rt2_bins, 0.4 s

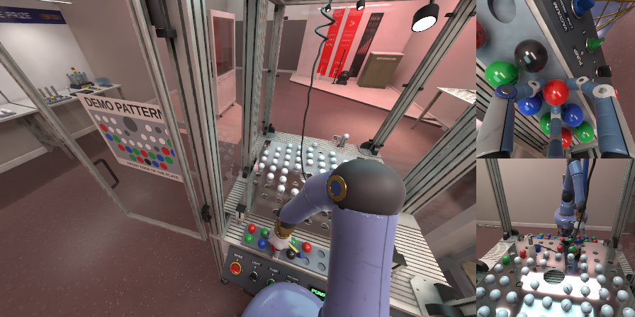R 355 125 32, 1 0 -100, -50 87 0, 38, tips 0 -27 146, 24 14 146, -22 13 146. Base. Head 20 39. Camera 21 181 778, 73 27 -63, 34 -94 0

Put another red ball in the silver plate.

0 137 132 173 126 124 136 214 128 127 129 129 128 129 127 129 128 128 128 128 128 128
